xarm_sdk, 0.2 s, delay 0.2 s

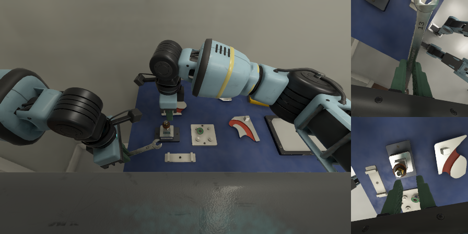R 440 20 122, 0 0 -100, 100 1 0, 25. L 287 145 124, 2 -14 -99, -95 -30 2, 12. Base. Head 0 54. Camera 113 0 552, 59 0 -81, 0 -100 0
right.set_servo_cartesian([440.3, 19.7, 121.7, -179.9, 0.1, 90.4])
right.set_gripper_position(196)
left.set_servo_cartesian([286.6, 145.3, 124.1, 178.9, -8.1, -72.6])
left.set_gripper_position(95)
base.move(0.0, 0.0, 0.0)
head.move(0.0, 54.1)

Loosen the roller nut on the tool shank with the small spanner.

right.set_servo_cartesian([427.4, 29.0, 116.1, -179.9, 0.1, 90.2])
left.set_servo_cartesian([280.0, 156.3, 138.0, 179.6, -11.1, -82.6])
left.set_gripper_position(0)
head.move(0.0, 54.0)
